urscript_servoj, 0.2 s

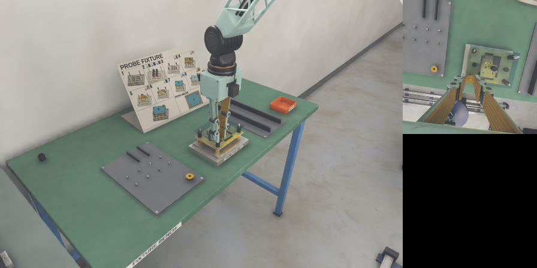R joints 10 41 101 0 39 169, 806 -133 120, 0 0 -100, 3 -100 0, 25. Torso joints 155. Base. Camera 277 534 710, 55 -60 -57, -73 -68 1
servoj([0.1688, 0.7102, 1.7547, -0.0043, 0.6760, 2.9496])
rq_move(219)
set_torso([0.155])
set_base([0.000, 0.000, 0.0000])

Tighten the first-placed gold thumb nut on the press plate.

servoj([0.1678, 0.7107, 1.7533, -0.0045, 0.6767, 2.9426])
rq_move(204)
